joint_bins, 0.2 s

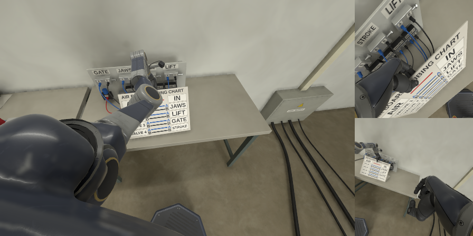R joints 82 82 -36 61 113 -113 -31, 381 -478 1433, 1 44 -90, 82 51 26, 10, tips 18 30 106, 17 65 108, 7 44 74, -10 40 66, -21 39 59. L joints 20 71 51 25 -39 -80 -13, 593 455 1094, -38 -30 -87, -81 -34 47, 0, tips 15 -41 124, 22 -54 124, 5 -51 125, -12 -47 118, -27 -51 110. Torso joints 821. Base. Head 28 52. Camera 99 33 1675, 54 29 -79, 47 -88 0

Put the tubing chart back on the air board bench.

128 128 128 128 128 128 128 25 128 128 128 128 128 128 128 128 128 128 128 128 128 128 128 135 134 127 112 128 132 131 0 128 128 128 128 128 128 128 128 128 128 128 128 128 128 128 128 128 128 128 128 128
